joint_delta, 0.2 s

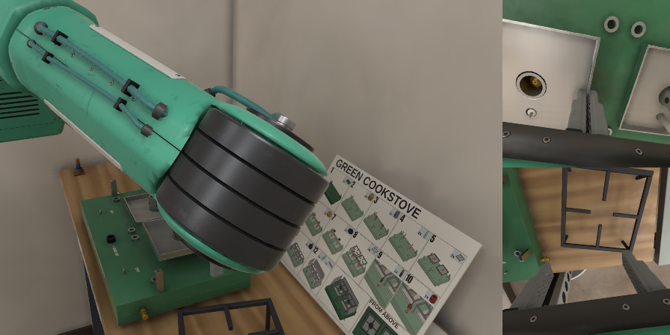R joints 58 75 -95 144 -125 77 -106, 292 -293 252, 0 0 -100, 0 -100 0, 90. L joints 26 26 -70 113 33 -97 -111, 358 56 116, -1 0 -100, 5 100 0, 2. Torso joints 886. Base. Camera 32 -901 717, 45 79 -42, 87 -48 3

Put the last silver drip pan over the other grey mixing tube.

L499501500498500504498498 B500500500
